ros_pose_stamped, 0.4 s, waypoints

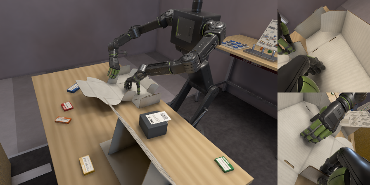R 566 -159 71, 33 -1 -94, 4 100 1, 0, tips 14 37 124, 22 49 125, 5 50 125, -12 51 121, -28 49 109. L 476 -13 16, 0 -2 -100, -16 99 -1, 80, tips 16 4 124, 22 -93 126, 5 -91 124, -12 -95 122, -28 -95 107. Base. Camera 1045 998 729, -44 -72 -53, -86 50 3
right_pose: {position: {x: 0.5659, y: -0.1588, z: 0.0706}, orientation: {x: 0.022, y: 0.985, z: -0.001, w: 0.170}}
right_gripper: {position: 0.0000}
right_thumb: {thumb_x: 0.0141, thumb_y: 0.0369, thumb_z: 0.1235}
right_index: {index_x: 0.0216, index_y: 0.0493, index_z: 0.1246}
right_middle: {middle_x: 0.0045, middle_y: 0.0503, middle_z: 0.1247}
right_ring: {ring_x: -0.0119, ring_y: 0.0509, ring_z: 0.1214}
right_little: {little_x: -0.0276, little_y: 0.0490, little_z: 0.1094}
left_pose: {position: {x: 0.4761, y: -0.0128, z: 0.0160}, orientation: {x: 0.078, y: -0.997, z: 0.008, w: 0.001}}
left_gripper: {position: 0.0804}
left_thumb: {thumb_x: 0.0164, thumb_y: 0.0038, thumb_z: 0.1237}
left_index: {index_x: 0.0224, index_y: -0.0926, index_z: 0.1256}
left_middle: {middle_x: 0.0051, middle_y: -0.0907, middle_z: 0.1243}
left_ring: {ring_x: -0.0124, ring_y: -0.0953, ring_z: 0.1217}
left_little: {little_x: -0.0276, little_y: -0.0954, little_z: 0.1068}
base: {forward: 0.0000, left: 0.0000, turn_left: 0.000}

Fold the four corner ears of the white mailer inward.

right_pose: {position: {x: 0.5258, y: -0.1576, z: 0.0692}, orientation: {x: 0.022, y: 0.959, z: -0.001, w: 0.283}}
right_thumb: {thumb_x: 0.0181, thumb_y: 0.0587, thumb_z: 0.1146}
right_index: {index_x: 0.0199, index_y: 0.0385, index_z: 0.1196}
right_middle: {middle_x: 0.0048, middle_y: 0.0436, middle_z: 0.1212}
right_ring: {ring_x: -0.0115, ring_y: 0.0479, ring_z: 0.1203}
right_little: {little_x: -0.0277, little_y: 0.0490, little_z: 0.1094}
left_pose: {position: {x: 0.4740, y: -0.0067, z: -0.0049}, orientation: {x: 0.080, y: -0.997, z: 0.004, w: 0.002}}
left_gripper: {position: 0.0787}
left_thumb: {thumb_x: 0.0154, thumb_y: -0.0001, thumb_z: 0.1243}
left_index: {index_x: 0.0213, index_y: -0.0936, index_z: 0.1256}
left_middle: {middle_x: 0.0036, middle_y: -0.0934, middle_z: 0.1256}
left_ring: {ring_x: -0.0124, ring_y: -0.0951, ring_z: 0.1217}
left_little: {little_x: -0.0273, little_y: -0.0956, little_z: 0.1063}
